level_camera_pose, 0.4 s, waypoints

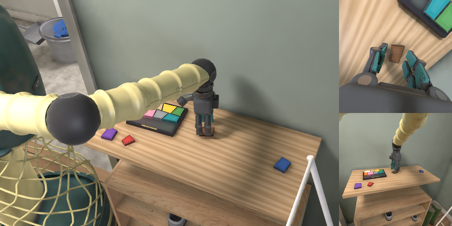R 19 1031 962, 0 100 0, 17 0 98, 50. Base. Camera 1076, -7 71 70, 100 10 0
R505758491500600500517500598050 B500500500

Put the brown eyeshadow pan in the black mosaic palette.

R505763491500600500518500598050
